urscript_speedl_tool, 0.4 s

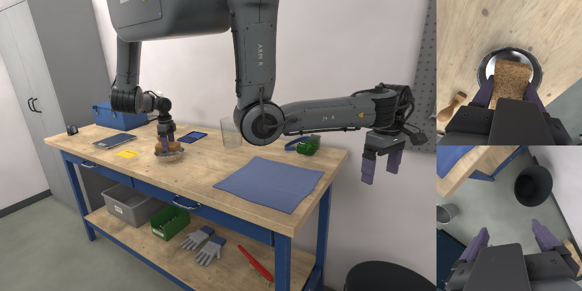R 417 378 653, 0 100 0, 90 0 44, 94. L -282 462 1214, 0 100 -1, -24 -1 -97, 61. Base. Camera 528, -3 37 93, 100 8 0

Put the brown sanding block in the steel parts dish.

speedl(in_tool([0.000, 0.000, 0.000, 0.00, 0.00, 0.00]), a=5) # right
rq_move(0) # right
speedl(in_tool([0.002, 0.000, 0.008, 0.00, 0.00, 0.00]), a=5) # left
rq_move(141) # left
set_base([0.000, 0.000, 0.000])
